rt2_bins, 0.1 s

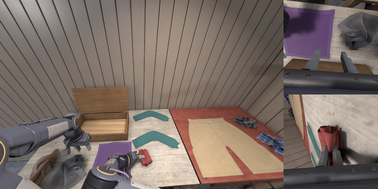R 371 -34 32, 30 -79 -54, -19 50 -84, 9. L 367 310 220, 0 0 -100, 1 100 0, 50. Base. Camera 60 -5 795, 83 -6 -56, -8 -100 0

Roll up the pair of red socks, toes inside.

0 128 129 127 128 128 128 241 128 128 128 128 128 128 138 128 128 128
